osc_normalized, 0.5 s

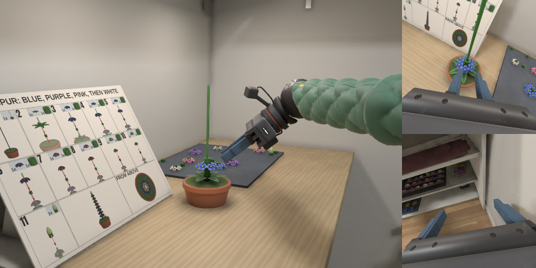R 454 -242 565, 84 0 -54, 0 -100 0, 110. L 850 372 873, 71 30 -64, 39 -92 0, 28. Base. Camera 492 1173 1082, 46 -87 -18, -88 -47 1

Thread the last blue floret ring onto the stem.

[0.002, -0.002, -0.003, 0.000, 0.000, 0.000, -1.00, 0.298, -0.615, -0.056, -0.005, 0.001, 0.037, -0.25, 0.001, 0.000, 0.001]
